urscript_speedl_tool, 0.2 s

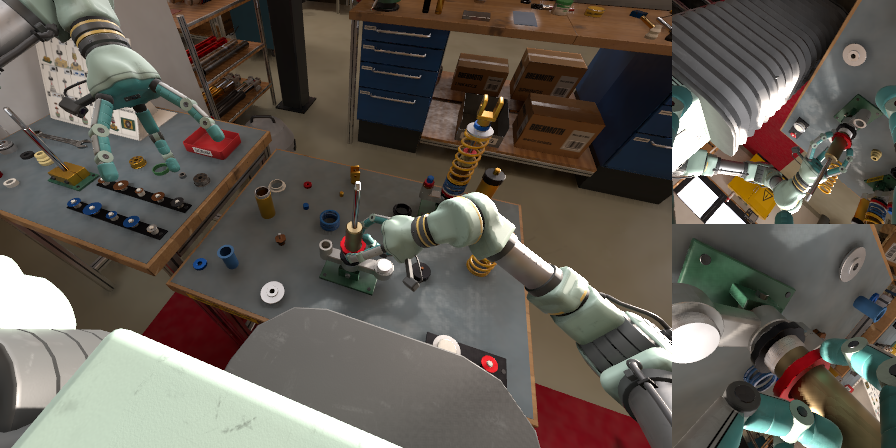R 60 519 345, -64 73 24, -69 -69 23, 56, tips 0 29 103, 33 20 147, -34 20 147. L -252 261 341, 41 74 -54, -45 68 59, 142, tips 0 82 147, 71 -41 147, -71 -41 147. Base. Head 19 51. Camera 1366, 0 78 63, 100 0 0

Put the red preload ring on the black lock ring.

speedl(in_tool([-0.004, -0.024, 0.027, -0.01, -0.04, 0.01]), a=5) # right
rq_move(183) # right
set_thumb([0.000, 0.000, 0.000]) # right
set_index([0.000, 0.000, 0.000]) # right
set_middle([0.000, 0.000, 0.000]) # right
speedl(in_tool([0.000, 0.000, 0.000, 0.00, 0.00, 0.00]), a=5) # left
rq_move(0) # left
set_thumb([0.000, 0.000, 0.000]) # left
set_index([0.000, 0.000, 0.000]) # left
set_middle([0.000, 0.000, 0.000]) # left
set_base([0.000, 0.000, 0.00])
set_head([0.00, 0.00])
